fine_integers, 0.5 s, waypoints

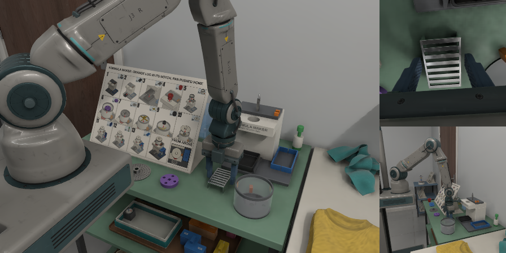R 424 -246 25, 0 0 -100, -1 -100 0, 63. Base. Camera -264 -489 582, 79 40 -47, 45 -89 0
42350,-24567,2481,-31414,154,-25,6333,0,0,0

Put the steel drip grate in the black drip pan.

38978,-24547,2773,-31074,141,-4840,6333,14,0,2
